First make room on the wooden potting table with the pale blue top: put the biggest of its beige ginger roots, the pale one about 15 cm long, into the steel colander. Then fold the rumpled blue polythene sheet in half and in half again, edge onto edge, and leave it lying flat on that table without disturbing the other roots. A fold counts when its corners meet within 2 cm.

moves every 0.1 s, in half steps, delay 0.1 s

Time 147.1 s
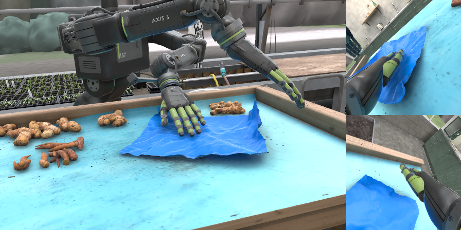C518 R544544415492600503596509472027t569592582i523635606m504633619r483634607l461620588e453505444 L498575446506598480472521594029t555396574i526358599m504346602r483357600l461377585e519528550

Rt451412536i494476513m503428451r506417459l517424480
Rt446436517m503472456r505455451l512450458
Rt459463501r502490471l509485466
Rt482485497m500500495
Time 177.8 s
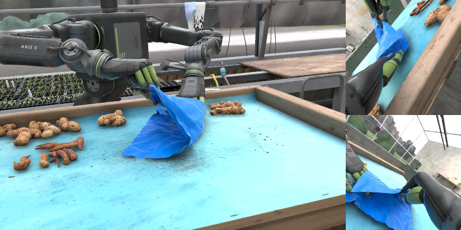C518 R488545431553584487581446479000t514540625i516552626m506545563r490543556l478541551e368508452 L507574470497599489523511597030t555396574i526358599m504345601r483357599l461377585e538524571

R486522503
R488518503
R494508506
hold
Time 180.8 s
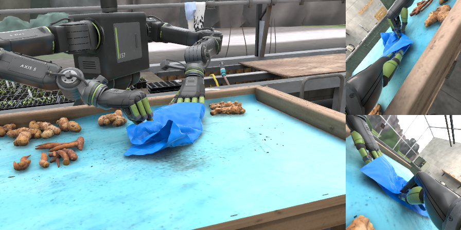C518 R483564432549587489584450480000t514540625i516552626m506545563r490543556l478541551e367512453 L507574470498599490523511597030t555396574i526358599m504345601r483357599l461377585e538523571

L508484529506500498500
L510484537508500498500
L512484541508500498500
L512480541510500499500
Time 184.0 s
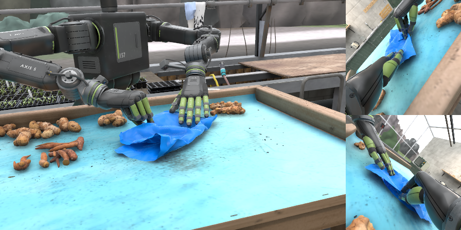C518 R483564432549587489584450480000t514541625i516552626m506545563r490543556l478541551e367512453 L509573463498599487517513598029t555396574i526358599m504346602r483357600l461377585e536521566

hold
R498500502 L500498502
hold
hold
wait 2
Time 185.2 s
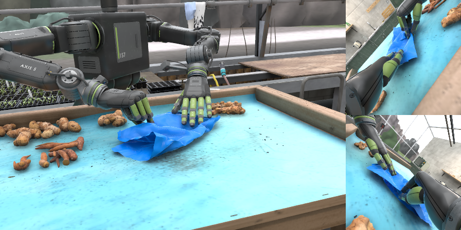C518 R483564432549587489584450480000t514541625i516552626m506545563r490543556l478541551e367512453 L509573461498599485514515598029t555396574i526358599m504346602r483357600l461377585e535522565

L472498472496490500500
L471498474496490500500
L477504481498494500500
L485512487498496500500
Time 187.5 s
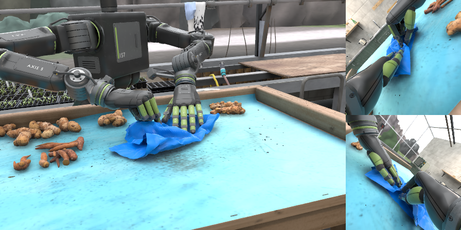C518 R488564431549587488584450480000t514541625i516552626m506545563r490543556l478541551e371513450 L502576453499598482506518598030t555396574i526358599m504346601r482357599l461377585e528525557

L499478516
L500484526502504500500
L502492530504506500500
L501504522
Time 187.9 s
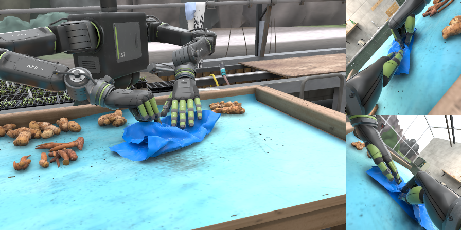C518 R488564431549587488584450480000t514541625i516552626m506545563r490543556l478541551e371513450 L502572457499599484508516598029t555396574i526358599m504346602r483357600l461377585e531523560

L501516512
L510516509
L519508509
L525500510
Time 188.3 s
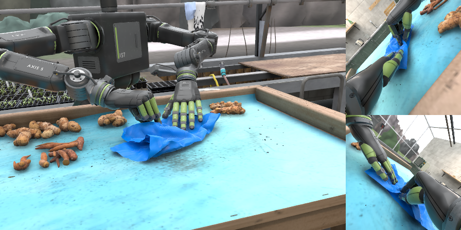C518 R488564431549587488584450480000t514541625i516552626m506545563r490543556l478541551e371513450 L503575459499599485509515598029t555396574i526358599m504346602r483357600l461377585e532524562

L529498510
L534498508502498500500
L532498508
L532496508502498500500
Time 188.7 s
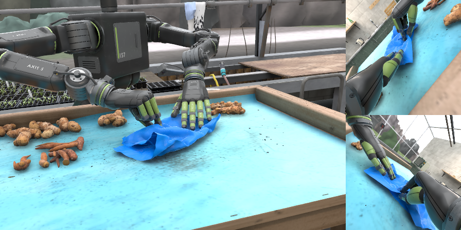C518 R488564431549587488584450480000t514541625i516552626m506545563r490543556l478541551e371513450 L509575461498599485509515599029t555396574i526358599m504346602r483357600l461377585e534524565

L532496508
L531498510502498500500
L529498510
L532498508502498500500
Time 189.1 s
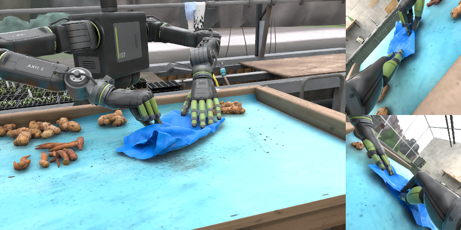C518 R488564431549587488584450480000t514541625i516552626m506545563r490543556l478541551e371513450 L516575463499599486508514599029t555396574i526358599m504346602r483357599l461377585e536524567

L532496508
L532496508502498500500
L529498510
L528498508502498498500
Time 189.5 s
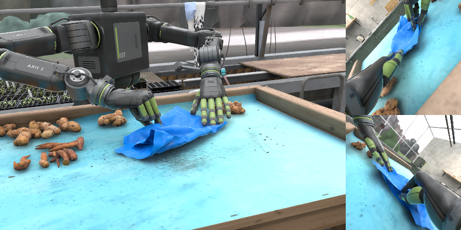C518 R488564431549587488584450480000t514541625i516552626m506545563r490543556l478541551e371513450 L522574464499599487507513599029t555396574i526358599m504346602r483357599l461377585e537524569

L524498507
L512498505500498500500
hold
hold
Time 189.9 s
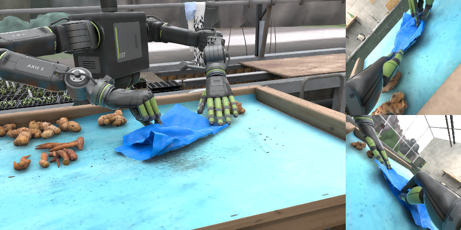C518 R488564431549587488584450480000t514541625i516552626m506545563r490543556l478541551e371513450 L526574465499599488506512599029t555396574i526358599m504346602r483357600l461377585e538523570

hold
hold
hold
L500500500
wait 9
R500498502 L500498502
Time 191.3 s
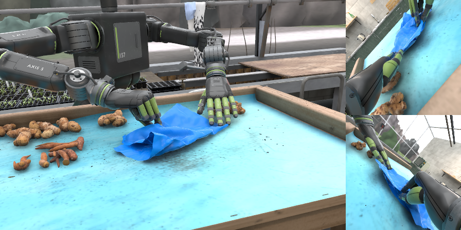C518 R488564431549587488584450480000t514541625i516552626m506545563r490543556l478541551e371513450 L526574465499599488506513599029t555396574i526358599m504346602r483357600l461377585e538524570

R500488500
R502476500
R502468500
R504466500
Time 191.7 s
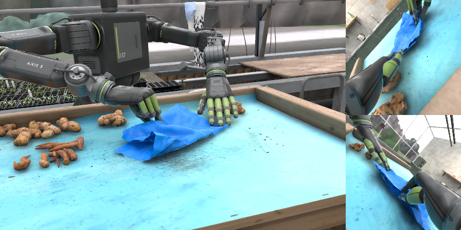C518 R488561431548587489584450480000t514541625i516552626m506545563r490543556l478541551e371512450 L526574465499599488506512599029t555396574i526358599m504346602r483357600l461377585e538524570

R506466500
R508468498
R508468498 L500496502
R506472498 L500488504504500500500
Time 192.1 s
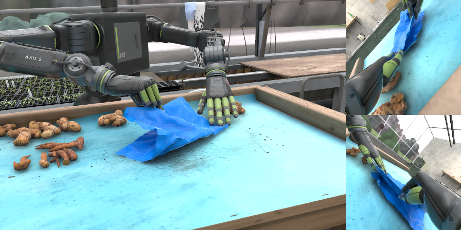C518 R490555430549587489584450480000t514541625i516552626m506545563r490543556l478541551e371510450 L526574465499599488506512599029t555396574i526358599m504346602r483357600l461377585e538524570

R504478500 L498476506506500500500
L498464508508500498500
L497458510510500499500
L499458520512504499500e502462498
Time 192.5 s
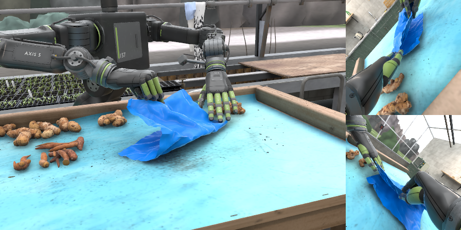C518 R490551430548587489584450480000t514541625i516552626m506545563r490543556l478541551e372509450 L526569466500600493506507600029t555396574i526358599m504346602r483357600l461377585e538520569

R500496504 L498464532512508499500
R500496504 L502470542510510499500
L501472546510512499500
L499474548510514499500
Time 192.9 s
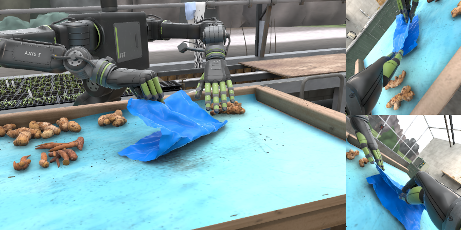C518 R490551430549587489584450480000t514541625i516552626m506545563r490543556l478541551e372509450 L526562473501600501512499599029t555396574i526358599m504346602r483357600l461377585e540514571

L495478548510516499500
L491488546510516499500
L486498541508516500500
L484504533506514500500
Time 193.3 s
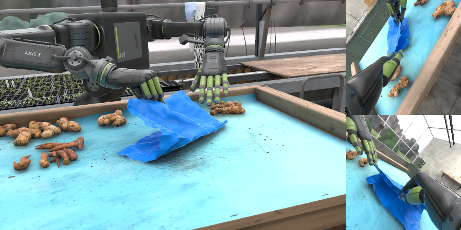C518 R490551430549587489584450480000t514541625i516552626m506545563r490543556l478541551e372509450 L525559483502600508523492597029t555396574i526358599m504346602r483357600l461377585e543511576

L486504525504510498500
L491502514502506500500
hold
hold
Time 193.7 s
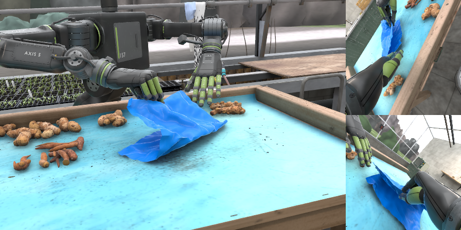C518 R490551430549587489584450480000t514541625i516552626m506545563r490543556l478541551e372509450 L522560487503599510530490595029t555396574i526358599m504346602r483357600l461377585e544512579

hold
R506490500
R510480497500502500500
R516474495500504500500
R518470493500506500500
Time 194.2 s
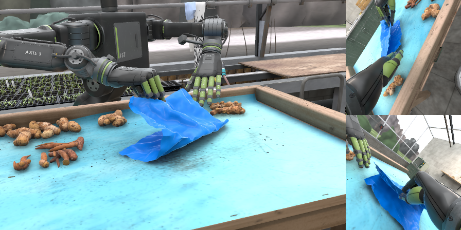C518 R492550429548587489584450479000t514541625i516552626m506545563r490543556l478541551e373509449 L522560486503599510530490595029t555396574i526358599m504346602r483357600l461377585e544512579

R521466491
R521466489
R521468487500500502500
R523470487
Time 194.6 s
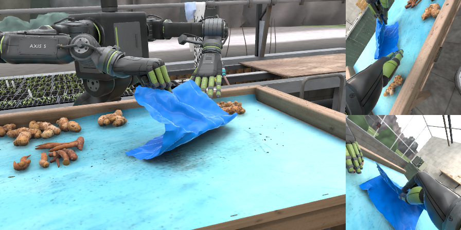C518 R496543427548587488584450477000t514541625i516552626m506545563r490543556l478541551e377509447 L522560486503599510530490595029t555396574i526358599m504346602r483357600l461377585e544512579

R521474489500500504500
R516482493
R508488498500502502500
hold
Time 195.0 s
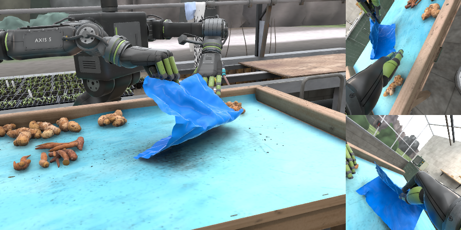C518 R501539424546588488585453477000t514541625i516552626m506545563r490543556l478541551e382510444 L522560486503599510530490595029t555396574i526358599m504346602r483357600l461377585e544512579

R498496504500500500500
hold
R500498502
hold
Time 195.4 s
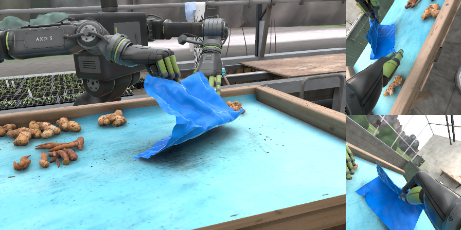C518 R501538424545588488585453477000t514541625i516552626m506545563r490543556l478541551e382510444 L522560486503599510530490595029t555396574i526358599m504346602r483357600l461377585e544512579

hold
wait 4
R497498510502498506500 L491496512500496500500
R497500518503496512500 L483496523500492500500
R496500528505494520500 L472496538500488498500
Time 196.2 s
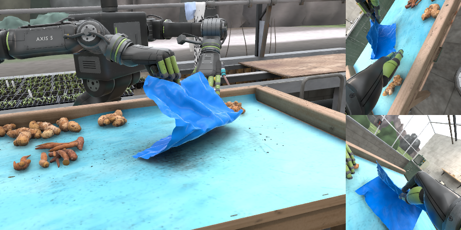C518 R500539425543590489587456477000t514541625i516552626m506545563r490543556l478541551e382510443 L521560488502599510528490595029t555396574i526358599m504346602r483357600l461377585e544512579

R494502536506490528500 L463496548500484500500e514482529
R494506540506488528500 L459494552500480500500e510478531
R494508538506490526500 L459496550500480500500e508484527
R494512534505490524500 L468498540500486500500e507492520
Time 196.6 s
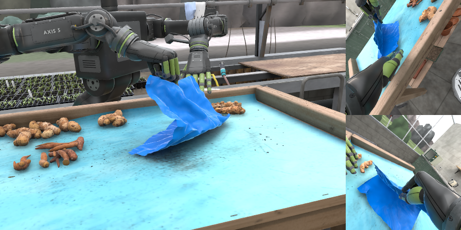C518 R498540432526597495595474482000t514541625i516552626m506545563r490543556l478541551e386509442 L513559497502599510515490598029t555396574i526358599m504346602r483357600l461377585e546509586

R494512532505490522500 L478496529500490500500e503492512
R496510528503492518500e520496495 L489496515
R497508522503494514500e516492497
R499500512e508490498 L500496502
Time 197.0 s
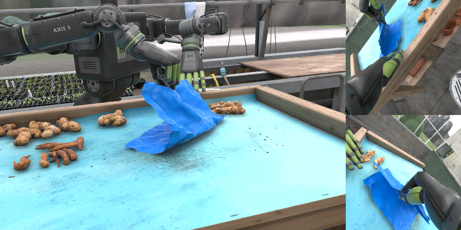C518 R497543438511599499599489488000t514541625i516552626m506545563r490543556l478541551e391509440 L509559502502599510509490599029t555396574i526358599m504346602r483357600l461377585e547507589

hold
R498496504
hold
hold
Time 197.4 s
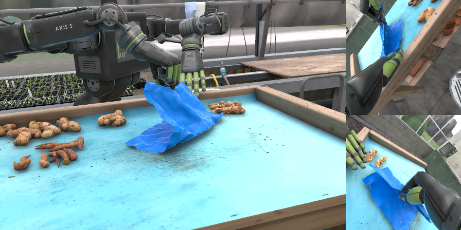C518 R496544439509600500599491489000t514541625i516552626m506545563r490543556l478541551e392508439 L509559502501599510509489599029t555396574i526358599m504346602r483357600l461377585e547506589

hold
hold
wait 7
L488494505498496502500
L475492509496494502500
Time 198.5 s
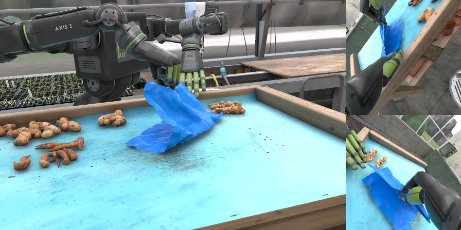C518 R496544439509600500599491489000t514541625i516552626m506545563r490543556l478541551e392508439 L509559502501599510509489599029t555396574i526358599m504346602r483357600l461377585e547506589

L459486514494490500500
L443482517492484500500
L433484508490480499500
L432490492490480499500
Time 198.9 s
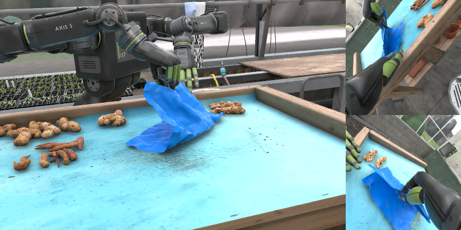C518 R496544439509600500599491489000t514541625i516552626m506545563r490543556l478541551e392508439 L501557504500600506501494600029t555396574i526358599m504346602r483357600l461377585e547505588

L438498470488480499500
L445506455488478499500
L447512447488478499500
L449512445488480499500
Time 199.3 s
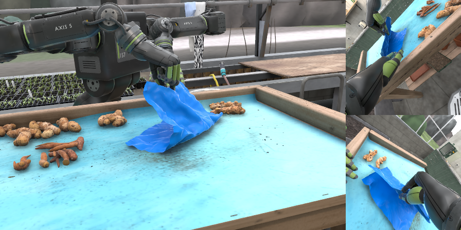C518 R496544439509600500599491489000t514541625i516552626m506545563r490543556l478541551e392508439 L488557497501600498485502599029t555396574i526358599m504346602r483357600l461377585e542506575

L459514445488482497500
L473516444488484497500e459542447
L493518446490490497500e468546464
L509520448490494497500e479534479
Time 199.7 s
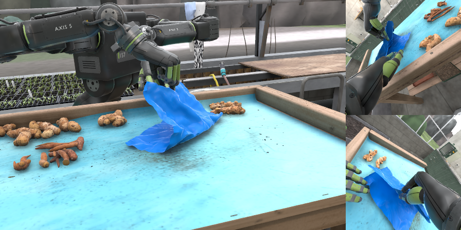C518 R496544439509600500599491489000t514541625i516552626m506545563r490543556l478541551e392508439 L480560484503599490472510595029t555396574i526358599m504346602r483357600l461377585e533512561

L515522451490498497500e481542485
L515522453492498498500e481546487
L514524461494498498500e483536489
L514528469494498498500e484536493
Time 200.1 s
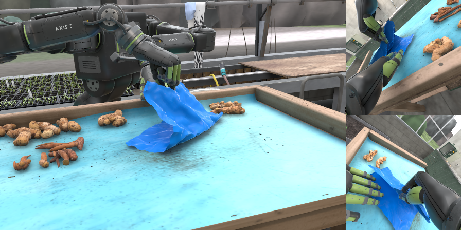C518 R496544439509600500599491489000t514541625i516552626m506545563r490543556l478541551e392508439 L483565472505599485469516594029t555396574i526358599m504346602r483357600l461377585e529521557

L514528475494500500500e486546499
L511528477494500500500e486540499
L509528485e488532499
L505526490498500498500e488530499
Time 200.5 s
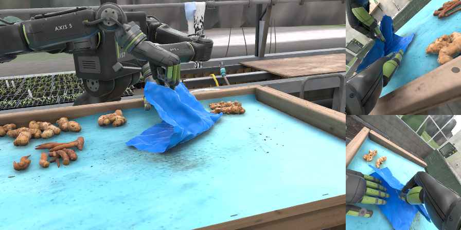C518 R496544439509600500599491489000t514541625i516552626m506545563r490543556l478541551e392508439 L486571466506598481469519593029t555396574i526358599m504346602r483357600l461377585e526529557

L502522494e488530501
R502496502 L500516498e490526501
R506492500500500502500 L502508502
R512486497500502504500
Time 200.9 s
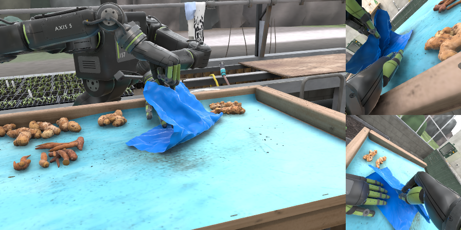C518 R496544439509600500599491489000t514541625i516552626m506545563r490543556l478541551e393508439 L486576463507598481469520593029t555396574i526358599m504346602r483357600l461377585e524535557

R521480491500504504500
R527478488500504504500 L500500502
R527478488502504504500
R527478486502504504500
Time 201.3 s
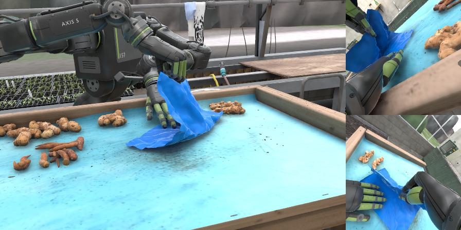C518 R500540436506600500599494487000t514541625i516552626m506545563r490543556l478541551e398507438 L487577463507598480469521593030t555396574i527358598m504345601r483357599l461377585e524536557

R529480486500506504500
R529482486500506506500
R531484486500506506500
R531486486500506506500
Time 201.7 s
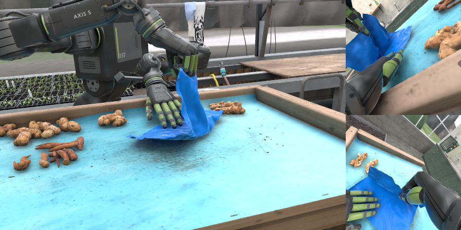C518 R507537433502600500599498483000t514541625i516553626m506545563r490543556l478541551e407505436 L487577463507598480469521593030t555396574i527358598m504345601r483357599l461377585e524536557

R531488484502506508500
R531490484502506506500
R527492488500504506500
R519494491500504504500
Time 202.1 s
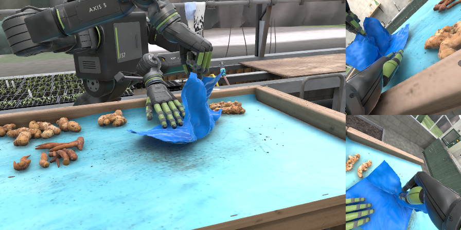C518 R513535429497600502598503479000t514541625i516553626m506545563r490543556l478541551e417503436 L487577463507598480469521593030t555396574i527358598m504345601r483357599l461377585e524536557

R510496497
hold
hold
R500496504
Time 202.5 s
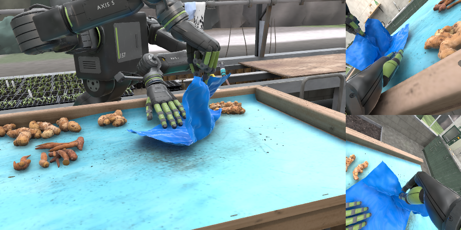C518 R516534428495600502597505477000t514541625i516553626m506545563r490543556l478541551e421502436 L487577463507598480469521593030t555396574i527358598m504345601r483357599l461377585e524536557

hold
hold
hold
hold
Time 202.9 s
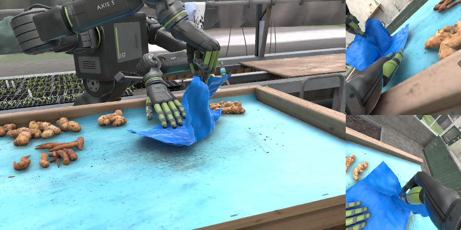C518 R516534428495600502597505477000t514541625i516553626m506545563r490543556l478541551e421502436 L487577463507598480469521593030t555396574i526358598m504345601r483357599l461377585e524536557

hold
hold
hold
L500490502
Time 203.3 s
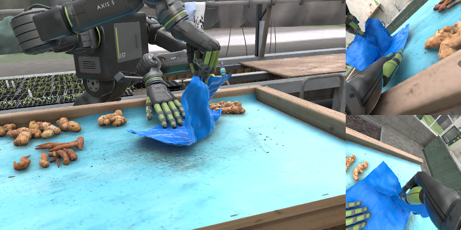C518 R516534428495600502597505477000t514541625i516553626m506545563r490543556l478541551e421502436 L487577463507598480469521593030t555396574i526358598m504345601r483357599l461377585e524536557

L502482500
L513480489500502500500
L525482477
L534488470500502500500
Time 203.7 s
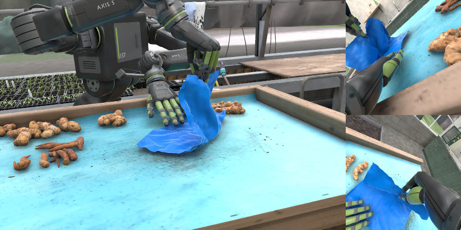C518 R516534428495600502597505477000t514541625i516553626m506545563r490543556l478541551e421502436 L489574462507598481470521593029t555396574i526358599m504346602r483357600l461377585e524534557

L534492466500504500500
L536496466
L532498468498502500500
L523504477498502500500
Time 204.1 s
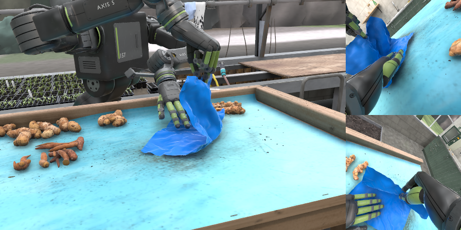C518 R516534428495600502597505477000t514541625i516553626m506545563r490543556l478541551e421502436 L497573454506598481471520594029t555396574i526358599m504346602r483357600l461377585e523532555

L517510485
L510516493
R500498502 L506516496e494500496
R508498498500500502500 Le496498496
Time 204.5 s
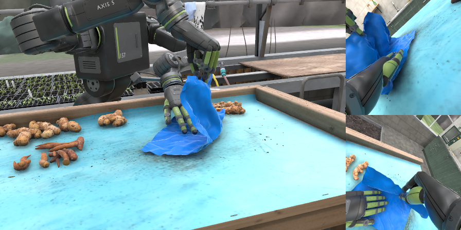C518 R516534428495600501597505477000t514541625i516553626m506545563r490543556l478541551e420502436 L500576450506598480472520594029t555396574i526358599m504346602r483357600l461377585e522533554

R518500493
R529502488502502504500
R535504484 L500500502
R539506484502502504500
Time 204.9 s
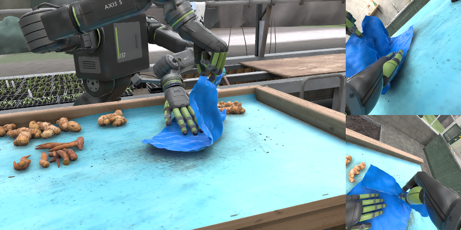C518 R521534425493600503597507476000t514541625i516553626m506545563r490543556l478541551e425502436 L500577450506598480472521594030t555396574i526358598m504346601r483357599l461377585e522532554

R537508482502502506500
R537510482500502506500e551492511
R535514482500504506500
R533516484500502506500
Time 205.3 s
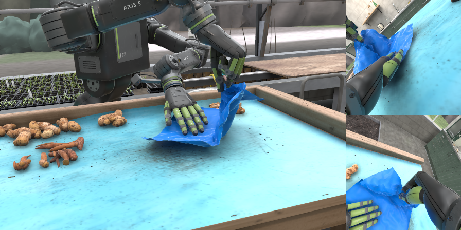C518 R529537421489599504596511475000t514541625i516553626m506545563r490543556l478541551e436501438 L500577450507598480472521594030t555396574i526358598m504346601r483357599l461377585e522533554

R533520484502502504500
R531522486500502502500
R529524486500500502500
R523522489500500502500
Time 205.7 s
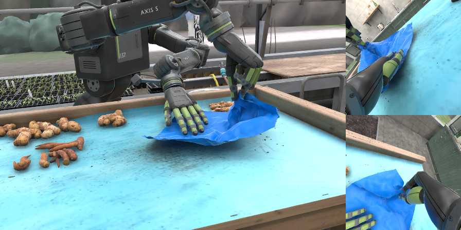C518 R536542417486599505595515474000t514541625i516552626m506545563r490543556l478541551e447502442 L500577450507598480472521594030t555396574i526358598m504345601r483357599l461377585e522533554

R516516493
R508506498
hold
hold
